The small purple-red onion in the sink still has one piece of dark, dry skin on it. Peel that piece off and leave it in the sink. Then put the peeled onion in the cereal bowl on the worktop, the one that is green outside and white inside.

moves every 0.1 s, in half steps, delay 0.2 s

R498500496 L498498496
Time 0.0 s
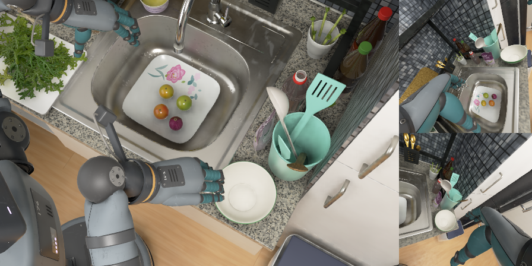C569 R492700300500600500596500527096t515488623i521606624m504606625r487607622l472604602e476673229 L455708374502600499403501475096t515512623i521394624m504394625r487393622l472396602e377695386

hold
Li501500500r500511501l500502501
Li502500500m501500500r500542494l502524507
L498500499i502500500m502500500r502563467l506554496
Lr503549448l507560467
Ll505536455
Ll501509467
Lr500500496l500499486
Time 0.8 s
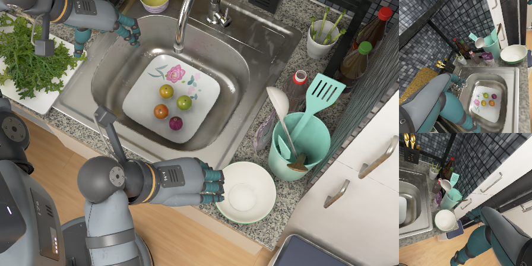C569 R492700300500600500596500527096t515488623i521606624m504606625r487607622l472604602e476673229 L455708374502600499403501475096t515512623i523395624m506394625r490460579l478460584e377695386

Li500502501r500499495l500499495
L500508496500502500500t500494501i500509501m500506500l500499497
L506520494500504500500t500489501i500514501m500512500
L514544492500508500500t500489501i501512500m500512500
L521570489500514500500t500488500i501510500m500512500
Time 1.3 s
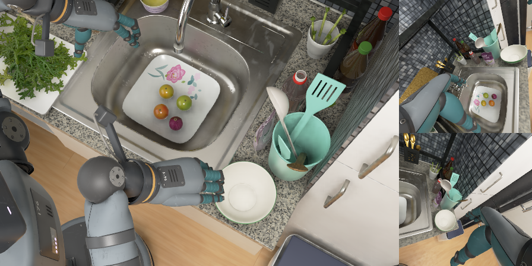C569 R492700300500600500596500527096t515488623i521606624m504606625r487607622l472604602e476673229 L456710374502600499403501476094t515508624i523402626m506398625r490460566l478461560e378697387

L521572489500516500500t500489500i500504500m500511500
L518554490503512499500t500495500i500504500m500505500
L513542491503508499500t500498500i499500500m501500500e581604518
L509540494500508500500t500493500i500504500m500503500r500500499l501500499
L508542495500508500500t500498500i500502500m500502500r500499500l501500500
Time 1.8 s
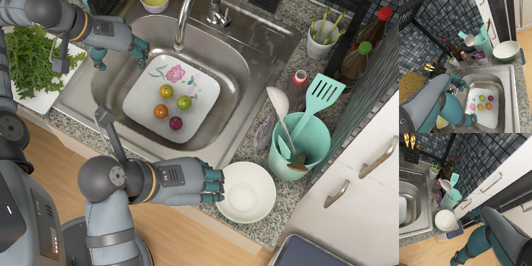C569 R492700300500600500596500527096t515488623i521606624m504606625r487607622l472604602e476673229 L461725372502600500401501486064t515493624i524413626m506414625r490460566l478461560e388715394

L513552494502510501500t500494500i500503500m500504500e513554491
L525574494500514500500t500501500i500499500m500501500r500500501e494554487
L535594494500518500500i500499500m500499500e490564482
L538604496500520500500i500499500m500499500e495570478
L540604497501522498500e495564473
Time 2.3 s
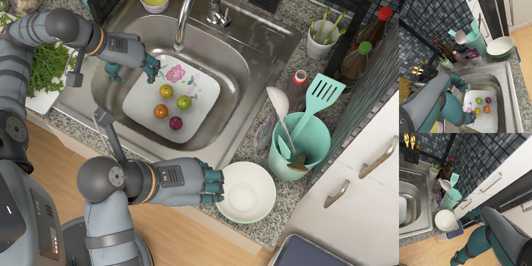C569 R492700300500600500596500527096t515488623i521606624m504606625r487607622l472604602e476673229 L467742371502600499400501498057t515489624i524416626m506417625r490460566l479461560e396739392

L540604497501520498500t500501500e495556473
L537606497501518498500e496548472
L534606502501514498500e498544473
L530604509501510498500e498540473
L526604519
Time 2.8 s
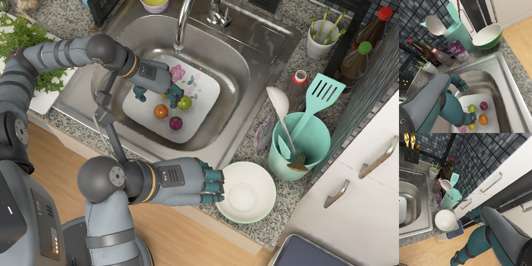C569 R492700300500600500596500527096t515488623i521606624m504606625r487607622l472604602e476673229 L478772370501600499401501516060t515490624i524416626m506416625r490460567l479461560e395754384

L521604523
L518598521
L514584518
L509558515
L505534510
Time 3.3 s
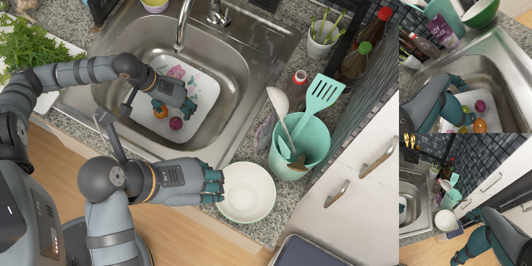C569 R492700300500600500596500527096t515488623i521606624m504606625r487607622l472604602e476673229 L484801375501600499402501520060t515491624i524416626m506416625r490460567l479461560e395763377

L502514504
hold
hold
hold
L498498499
hold
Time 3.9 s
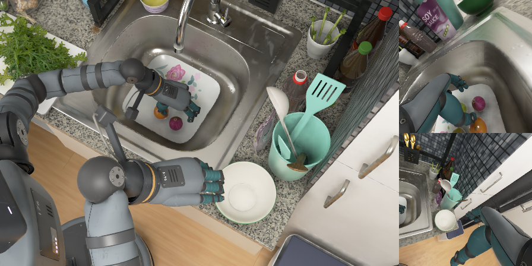C569 R492700300500600500596500527096t515488623i521606624m504606625r487607622l472604602e476673229 L486808378502600499402502519060t515491624i524416626m506416625r490460567l479461560e396764376

L497496498
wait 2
L498510496t500499500m500501500
L496522495t500495500i500504500m500505500
L494530494
L494532494i500504500
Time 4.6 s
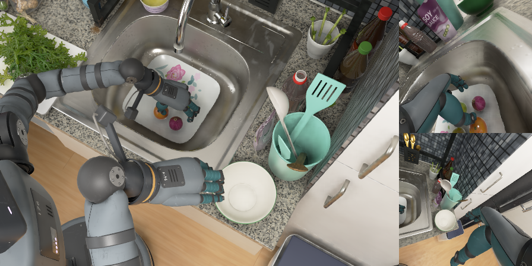C569 R492700300500600500596500527096t515488623i521606624m504606625r487607622l472604602e476673229 L485809377502600499402502519059t515490624i524416626m506416625r490460567l479461560e395765376

L496532495t500495500m500502500r500500499
L497526498t500499500m500501500
L497520501t500501500
L498514499
L498508499
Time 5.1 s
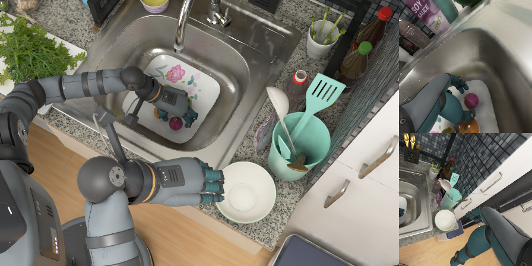C569 R492700300500600500596500527096t515488623i521606624m504606625r487607622l472604602e476673229 L484817377502600499402502519048t515484624i524420626m506421625r490460566l479461560e394767374

hold
hold
hold
hold
hold
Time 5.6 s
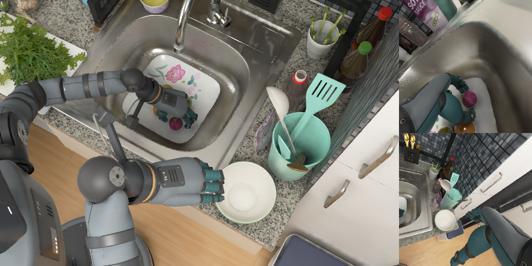C569 R492700300500600500596500527096t515488623i521606624m504606625r487607622l472604602e476673229 L484819377502600499402502519050t515486624i524420626m506421625r490460566l479461560e395767373

hold
L498500496t500495500i500505500m500505500
hold
Lt500495500i500506500m500505500
Lt500496500i500506500m500505500
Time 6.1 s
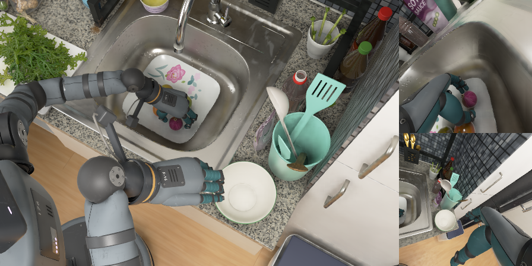C569 R492700300500600500596500527096t515488623i521606624m504606625r487607622l472604602e476673229 L484819377502600499402502519048t515485624i524422626m506422625r490460566l479461560e394767373

L498500499t500496500i500506500m500505500
Lt499500500i500501500m500505500
Lt500501500m500505500
Lt500498500i500503500m500501500
Lt501489498i500507498m500503498r500500499l500500499
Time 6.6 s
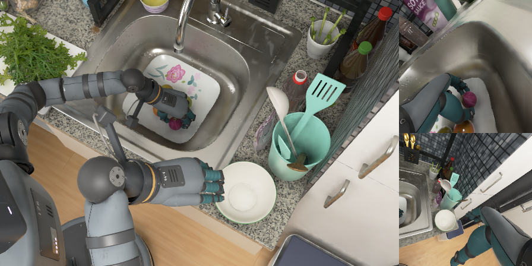C569 R492700300500600500596500527096t515488623i521606624m504606625r487607622l472604602e476673229 L484819377502600499402502519036t515481625i524428626m506431626r490460566l479461560e394767373

Lt501482497i499509498m500505498r500500497l500500497
Lt501482496i499509498m500506498
Li499509498m500507498r500500497l501500497
Lt502483496i499510498r500500497
Lt502483496r500500497l500500498
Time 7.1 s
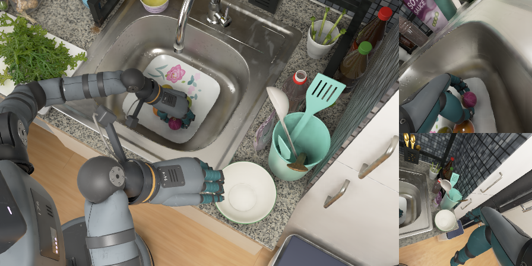C569 R492700300500600500596500527096t515488623i521606624m504606625r487607622l472604602e476673229 L484819377502600499402502519033t515479624i524429626m506432625r490460563l479461557e394767373

Lt502482496i498511498r500500497l500500498
Lr500500497l500500498
Lm500508497l500499498
Lt502481495i499511497r499499498l500499498
hold
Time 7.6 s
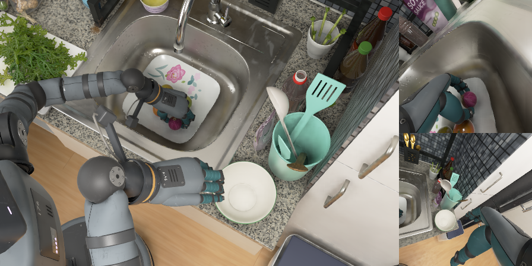C569 R492700300500600500596500527096t515488623i521606624m504606625r487607622l472604602e476673229 L484819377502600499402502519033t515479624i524430626m506432625r491460558l479460553e394767373

Lt502480495i499512497r500499499l500499499
L499500497r500499499
hold
Lt503479495i498512497m499508497r500498499l500499499
Lt503478494
Lm499509497
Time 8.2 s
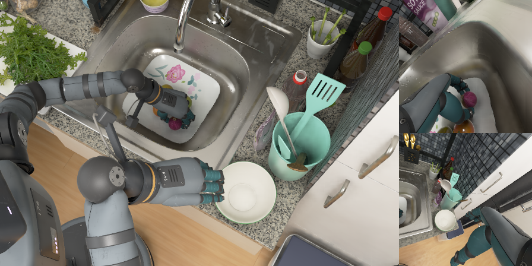C569 R492700300500600500596500527096t515488623i521606624m504606625r487607622l472604602e476673229 L484820377502600499402502519032t515479624i525430626m507433625r490459556l478459551e394767373

hold
Lt501489498i499506499m500504499
Lt500501500i500501500m501500500
Li500499500m500499500
Lt500501500i500498500m500498500
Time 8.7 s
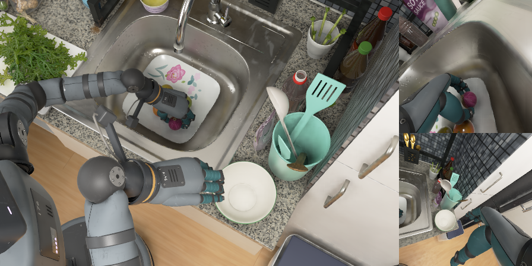C569 R492700300500600500596500527096t515488623i521606624m504606625r487607622l472604602e476673229 L484820377502600499402502519033t515479624i524429626m506433625r490457556l478458551e394767373

Lt500501500i500498500m500497500
Lt500502500i500497500m500497500
Lt500504500i500496500m500494500r500502504l500502503
Lt500503500r500501504l500501503
Lt501500500m500496500r500503504l501502506
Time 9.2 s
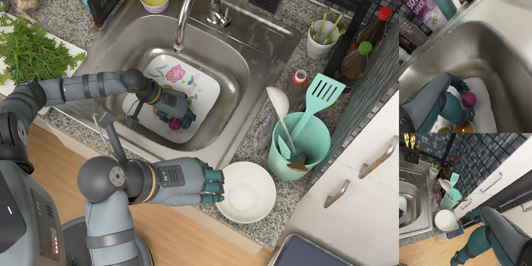C569 R492700300500600500596500527096t515488623i521606624m504606625r487607622l472604602e476673229 L484820377502600499402502519041t515483624i524425626m506428625r490458557l478459551e394767373

Lt500499500r500501505l501501504
Ll500500503
Lr500499503l500500502
L498500499i499500499r500500502
Lr500500502l501501502
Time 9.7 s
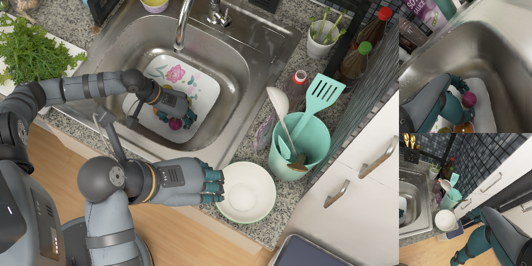C569 R492700300500600500596500527096t515488623i521606624m504606625r487607622l472604602e476673229 L484820377502600499402502519045t515483624i524423626m506424625r490460564l478460558e394767373

hold
hold
L497498501
hold
L499498502
hold
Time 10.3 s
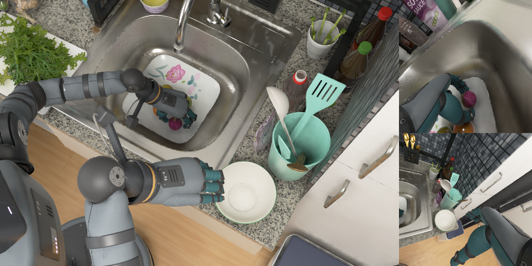C569 R492700300500600500596500527096t515488623i521606624m504606625r487607622l472604602e476673229 L484820377502600499402502519045t515483624i523424625m506424625r490460566l479461560e394767373

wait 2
Lt500495500i500504500m500505500
L498498496
Lt500495500i500504500m500504500
L499498497t500499500i500499500m500504500
Lt500501500m500504500
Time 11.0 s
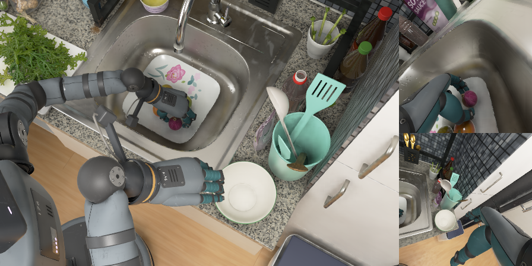C569 R492700300500600500596500527096t515488623i521606624m504606625r487607622l472604602e476673229 L484820378502600499402502519037t515480624i524426625m506428625r490460566l479461560e394767373

L499500497m500504500
Lt500498500m501500500
Lt501490499i500503500m500502499r500500499l500500499
Lt501486497i500505499m500504498r500500497l500500497
Lt501491498
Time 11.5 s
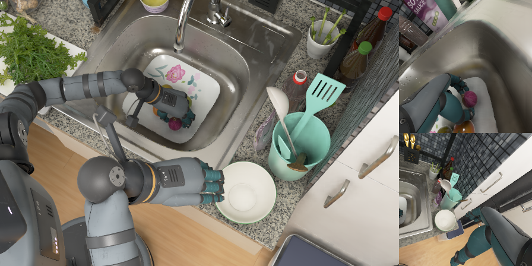C569 R492700300500600500596500527096t515488623i521606624m504606625r487607622l472604602e476673229 L484820377502600499402502519037t515481624i524425625m506432625r490460566l479461560e394767373

Lt501490498i499505499m500506498r500500497l501500497
Lt501489498i499506500m500507498r500500497
Lt501487497l501499498
Lt501486497i499508499m500507498r499500497l500500498
Ll500500498
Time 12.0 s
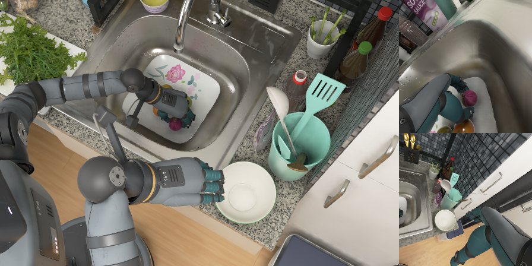C569 R492700300500600500596500527096t515488623i521606624m504606625r487607622l472604602e476673229 L484820377502600499402502519032t515476624i524427625m506433624r491460561l480461555e394767373

Lr500499497l500500498
hold
L499492497t500488498l500499499
L499482497t500489498i499507499m500505499r499499499l500499499
L499472497491496499500i500506499
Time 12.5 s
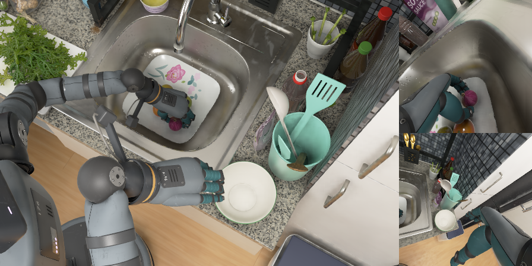C569 R492700300500600500596500527096t515488623i521606624m504606625r487607622l472604602e476673229 L484820377502600499402502519031t515476624i524427625m506433624r490459558l479460553e394767373

L498466496479488499500t501489498i500505499r500499499l500499499
L499466494472480496500r500499499
L499470494466476498500t501490498l500499499
L499474494462476497500m500504499r500499499
L500476496460474496500
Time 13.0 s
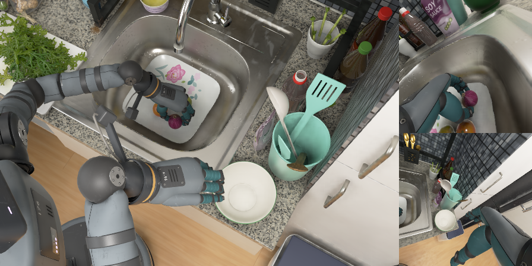C569 R492700300500600500596500527096t515488623i521606624m504606625r487607622l472604602e476673229 L484812376505598482400506508032t515477624i524427625m506433625r490458556l478459551e393766374

L500478496460474496500
L499476494460474496500e499516483
L499478494460474496500
L497480493462474497500
L499482494468478499500
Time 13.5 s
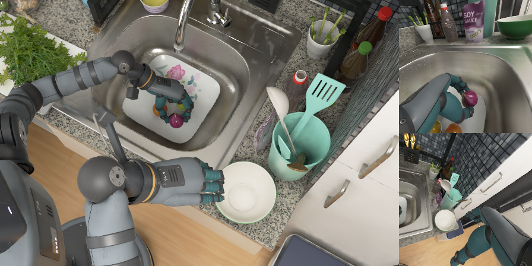C569 R492700300500600500596500527096t515488623i521606624m504606625r487607622l472604602e476673229 L485805375515586452402507483032t515477624i524427625m507433625r490457556l478458551e392769371

L499488494478486498500
L499492497487492499500t502491498i499505499
L499496497
hold
hold
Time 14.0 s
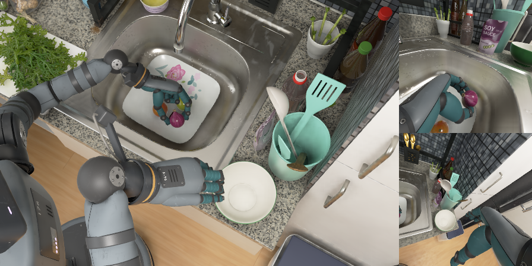C569 R492700300500600500596500527096t515488623i521606624m504606625r487607622l472604602e476673229 L485801373526570434407502464032t515477624i524427625m507433625r490457556l478458551e390771367

hold
Lm500497499
Lm501497499
Lm501497499
Lm501496500
Lm501496500
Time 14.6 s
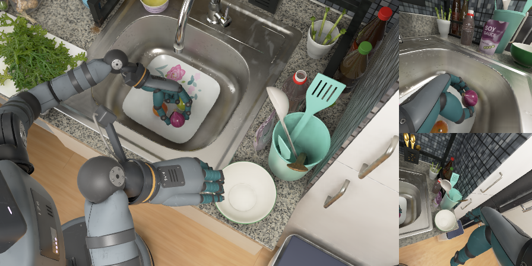C569 R492700300500600500596500527096t515488623i521606624m504606625r487607622l472604602e476673229 L485801373526570434407502464033t515476624i524427625m507430624r490457556l478458551e390771367

Li499507499m500495501
hold
hold
hold
hold
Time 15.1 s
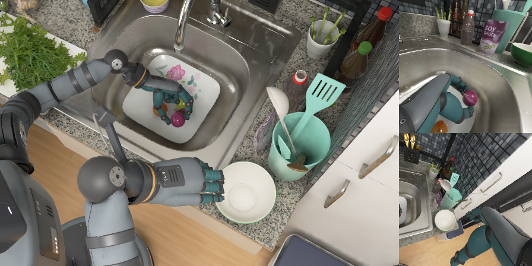C569 R492700300500600500596500527096t515488623i521606624m504606625r487607622l472604602e476673229 L485801373526570434407502464036t515476624i524426625m508424625r490457556l478458551e390771367

hold
hold
hold
hold
L500484493506502499500
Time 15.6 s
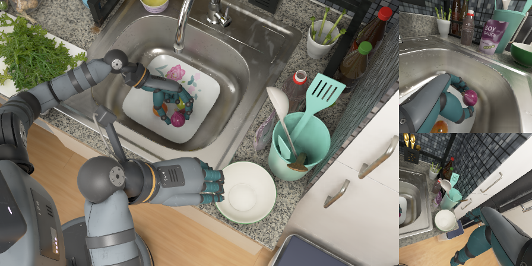C569 R492700300500600500596500527096t515488623i521606624m504606625r487607622l472604602e476673229 L485801373526570434407502464036t515475624i524426625m508424625r490457556l478458551e390771367

L500464488514508497500
L503436481525514497500
L508414469535518496500
L513404454538520496500
L516404441538520496500
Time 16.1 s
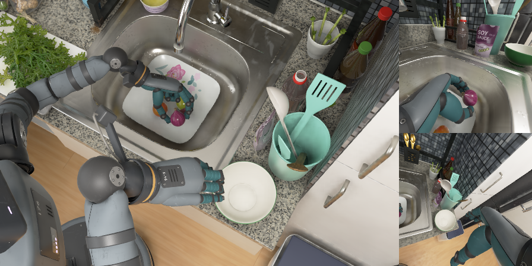C569 R492700300500600500596500527096t515488623i521606624m504606625r487607622l472604602e476673229 L486791370523579443404508472036t515475624i524426625m508424625r490457556l478458551e390767372

L520412430535520496500
L526420422533520497500
L535432418531516496500e595482515
L547444418527514495500e614490496
L562462416521512497500e623494478
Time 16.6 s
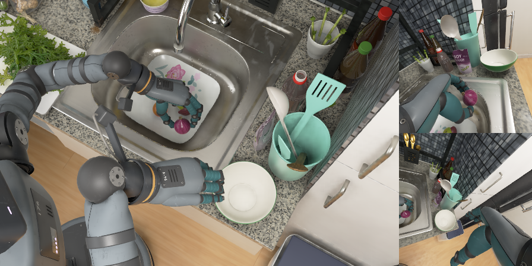C569 R492700300500600500596500527096t515488623i521606624m504606625r487607622l472604602e476673229 L492768353518594470402517496036t515475624i524426625m508424625r490457556l478458551e406759381

L574480416518512497500e622496461
L579490415518512497500
L580496414518510497500
L575500415517508496500
L566506421512508496500
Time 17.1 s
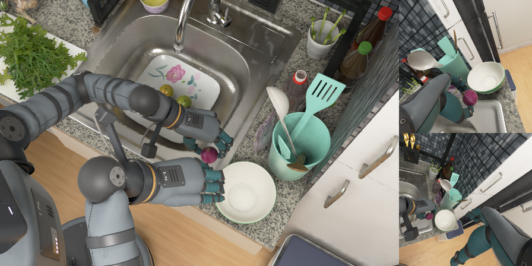C569 R492700300500600500596500527096t515488623i521606624m504606625r487607622l472604602e476673230 L512761331517598488402518510035t515475624i524426625m508424625r490457556l478458551e438757370

L550518439508506495500
L534528457504502498500
L521526473
L511518483
hold
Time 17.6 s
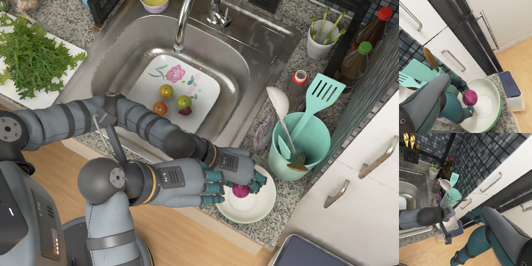C569 R492700300500600500596500527096t515488623i521606624m504606625r487607622l472604602e476673230 L526765315518598497403518517035t515475624i524426625m508424625r490457556l478458551e449755359

hold
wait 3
L497500501
hold
hold
L499512502
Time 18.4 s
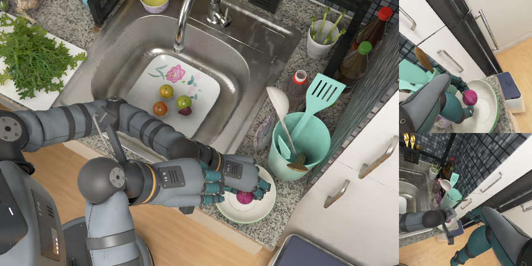C569 R492700300500600500596500527096t515488623i521606624m504606625r487607622l472604602e476673229 L527767313519598496403519517035t515475624i524426625m508424625r490457556l478458551e449756357

L501528506
L499542509
L496546510
L496538507
L499526502
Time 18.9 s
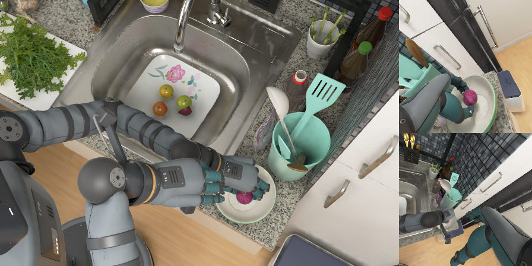C569 R492700300500600500596500527096t515488623i521606624m504606625r487607622l472604602e476673229 L528776315518598496403519517035t515475624i524426625m508424625r490457556l478458551e446760358

L500518500
L497512501
L497506501
hold
hold
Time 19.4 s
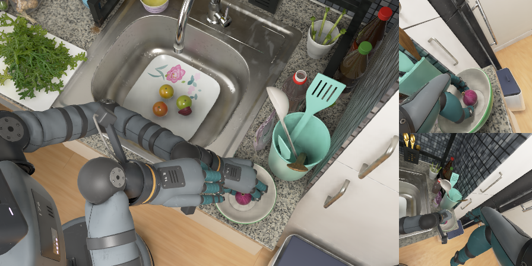C569 R492700300500600500596500527096t515488623i521606624m504606625r487607622l472604602e476673229 L528781315519598496403519517035t515475624i524426625m508424625r490457556l478458551e444762358

hold
Lt501496499i500504499m500499500
L497500501t499500500i500501500m499500500
L497498501t500501500i500499500m500499500
L497494501t500502500i500498500m500498500
L497486501t501502500i500497500m501497500
L497476501t500505500i500497500m500496500r500500501l500500501
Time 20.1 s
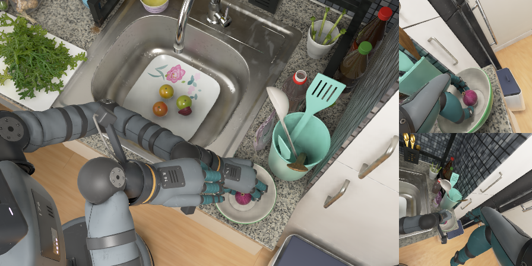C569 R492700300500600500596500527096t515488623i521606624m504606625r487607622l472604602e476673229 L528781316519598496403519517038t515477624i524425626m507423625r490457556l478458551e444762358

L500460500t500510500i500494500m500494500r500501504l500501504
L502444497m499496500r500503505l501503504
L497430498t500506501m499499500r500502506l500501504
L486426500m499501500r500500504l500500502
L466434509r500500504l500500502
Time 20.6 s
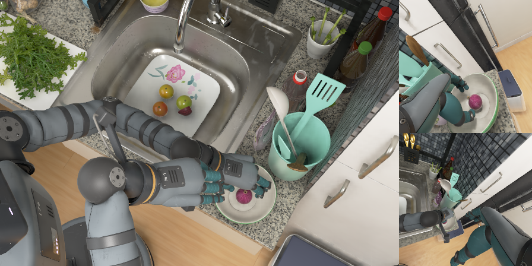C569 R492700300500600500596500527096t515488623i521606624m504606625r487607622l472604602e476673229 L528772316519598496403519516053t515486624i524419626m507416625r490459559l478460554e447758358

L445444515t500501500r500500502
L428454516r500500502l500500502
L417462516
L416470518r500500501l501501502
L424476516l501501502
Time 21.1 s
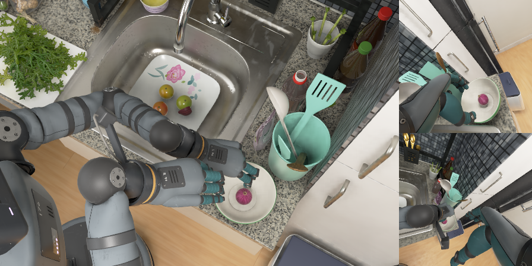C569 R492700300500600500596500527096t515488623i521606624m504606625r487607622l472604602e476673229 L515754319519598496403520516056t515489625i524418625m506417625r490460565l478460558e447753364

L446482511e486488526
L468488506e491482522
L485494502
L496500500502502501500
hold
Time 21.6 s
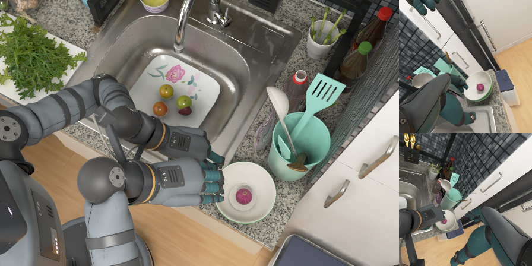C569 R492700300500600500596500527096t515488623i521606624m504606625r487607622l472604602e476672229 L500748322519598496403520516056t515489625i524418625m506417625r490460566l479461560e443751370

hold
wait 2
L497498498
L498498496
hold
hold
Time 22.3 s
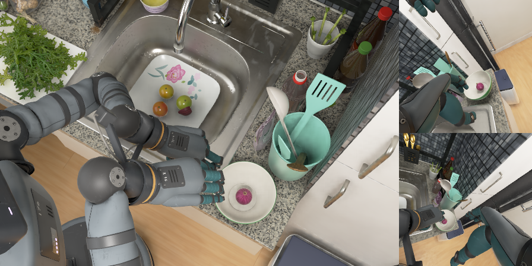C569 R492700300500600500596500527096t515488623i521606624m504606625r487607622l472604602e476673229 L500748322519598497403519517056t515489625i524418625m506417625r490460566l479461560e443751370

hold
hold
hold
hold
hold
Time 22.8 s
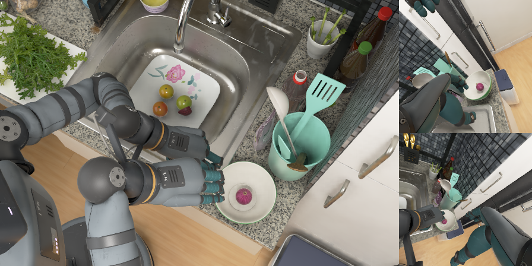C569 R492700300500600500596500527096t515488623i521606624m504606625r487607622l472604602e476672229 L500748322519598497403519517056t515489625i524418625m506417625r490460566l479461560e443751370

hold
hold
hold
hold
hold
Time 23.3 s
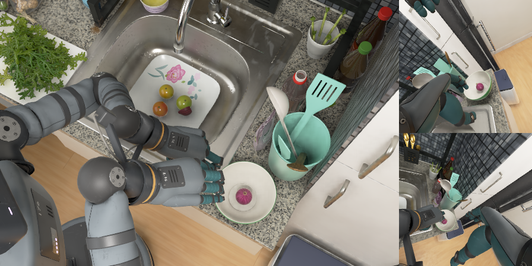C569 R492700300500600500596500527096t515488623i521606624m504606625r487607622l472604602e476673229 L500748322519598497403519517056t515489625i524418625m506417625r490460566l479461560e443751370

done
